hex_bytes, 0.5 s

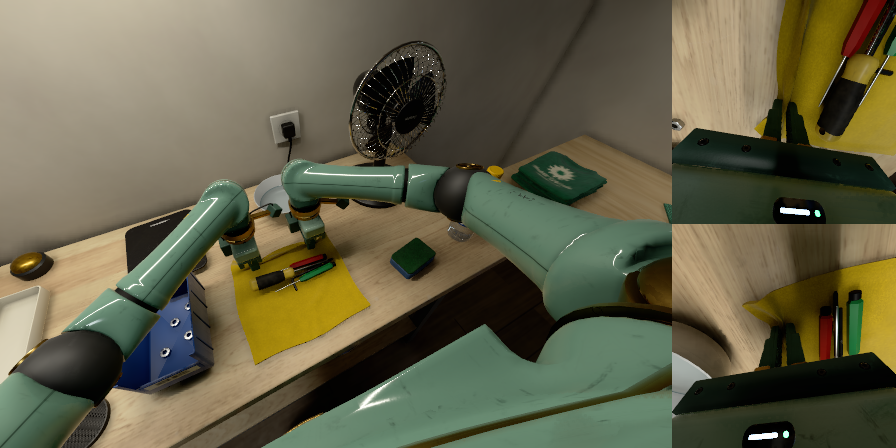R -68 540 393, -1 100 1, 42 1 -91, 8. L -199 539 330, 0 100 1, 42 1 -91, 8. Base. Head -25 50. Camera 555, 0 76 64, 100 0 0

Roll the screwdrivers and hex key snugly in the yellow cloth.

7FF80D8037E4807800F408098148037F87F8804F37800800800800800
